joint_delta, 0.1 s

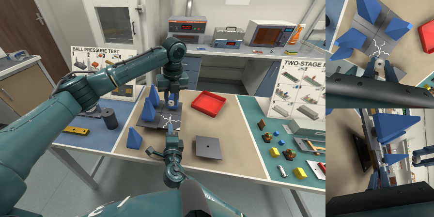R joints 17 8 -64 96 -62 -54 -9, 488 52 59, 98 19 -7, 7 0 100, 6. L joints 80 15 -69 76 75 -105 77, 528 59 173, 1 0 -100, 34 -94 0, 26. Torso joints 401. Base. Camera 112 15 516, 73 14 -67, 18 -98 0

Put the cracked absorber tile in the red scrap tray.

R504502499510511494489494 L501500500501500499501495
